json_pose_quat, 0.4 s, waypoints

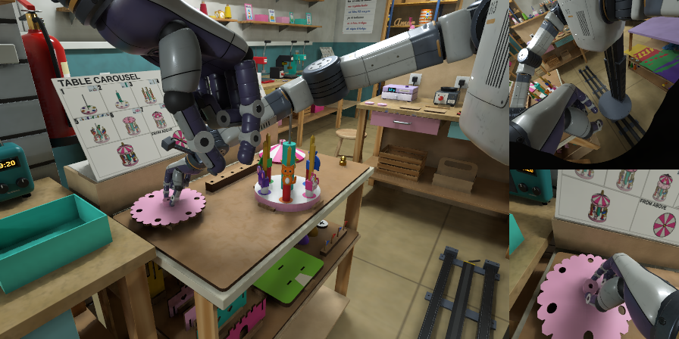R 774 -101 61, 22 31 -93, 81 -58 0, 14, tips 14 25 124, 15 64 125, 7 44 69, -10 40 61, -21 39 55. L 402 319 385, -29 17 -94, 50 87 0, 6, tips 15 -32 124, 15 -62 125, 7 -43 74, -10 -40 66, -21 -39 59. Base. Camera 307 540 471, 29 -87 -39, -95 -32 0
{"right": {"position": [0.774, -0.101, 0.061], "rotation": [0.087, -0.872, -0.450, -0.172], "gripper": 0.014, "thumb": [0.014, 0.025, 0.124], "index": [0.015, 0.064, 0.125], "middle": [0.007, 0.044, 0.069], "ring": [-0.010, 0.040, 0.061], "little": [-0.021, 0.039, 0.055]}, "left": {"position": [0.402, 0.319, 0.385], "rotation": [0.166, -0.255, -0.952, -0.044], "gripper": 0.006, "thumb": [0.015, -0.032, 0.124], "index": [0.015, -0.062, 0.125], "middle": [0.007, -0.043, 0.074], "ring": [-0.010, -0.040, 0.066], "little": [-0.021, -0.039, 0.059]}, "base": [0.000, 0.000, 0.000]}

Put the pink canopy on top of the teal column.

{"right": {"position": [0.733, -0.134, 0.161], "rotation": [0.088, -0.872, -0.450, -0.172], "gripper": 0.000, "thumb": [0.016, 0.046, 0.118], "index": [0.018, 0.046, 0.118], "middle": [0.007, 0.044, 0.065], "ring": [-0.010, 0.041, 0.058], "little": [-0.021, 0.039, 0.053]}, "left": {"thumb": [0.015, -0.031, 0.124], "middle": [0.006, -0.044, 0.074], "little": [-0.022, -0.039, 0.059]}}
